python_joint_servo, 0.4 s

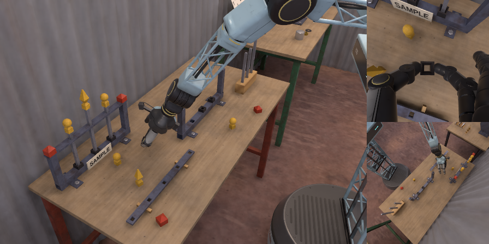R joints -35 71 -26 87 113 8 11, 887 203 110, 52 -4 -86, 0 -100 4, 22, tips 0 -25 175, 30 95 176, 0 21 177, -30 94 176. Torso joints 689. Base. Camera 519 1135 964, 18 -77 -61, -97 -23 0
arm.servo_j([-0.615, 1.239, -0.457, 1.520, 1.967, 0.133, 0.184])
arm.gripper.move(0.022)
arm.move_thumb(0.000, -0.025, 0.175)
arm.move_index(0.030, 0.095, 0.176)
arm.move_middle(0.000, 0.021, 0.177)
arm.move_ring(-0.030, 0.094, 0.176)
torso.move(0.689)
base.move(0.000, 0.000, 0.000)

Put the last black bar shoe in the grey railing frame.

arm.servo_j([-0.645, 1.106, -0.628, 1.720, 1.969, 0.442, -0.103])
arm.gripper.move(0.008)
arm.move_thumb(0.000, -0.014, 0.172)
arm.move_middle(0.000, 0.005, 0.171)
